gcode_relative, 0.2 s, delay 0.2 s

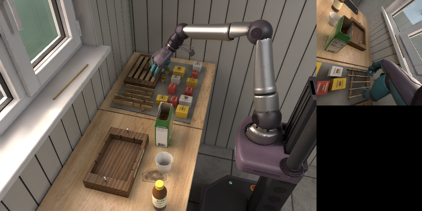R 583 -183 225, 23 -15 -96, 52 86 0, 46, tips 15 17 124, 24 78 126, 6 78 125, -10 40 66, -21 39 59. Base. Camera 284 886 1052, 20 -70 -69, -96 -27 -1

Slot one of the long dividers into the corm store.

G91 G1 X43.8 Y25.3 Z-24.8 A-0.9 B-2.4 C9.1 S20.7
M100 (thumb) -0.9 -0.3 2.0
M100 (index) 0.5 -9.4 0.8
M100 (middle) 0.0 -8.6 1.6
M100 (ring) 0.5 0.0 1.8
M100 (little) 0.7 -0.1 1.0
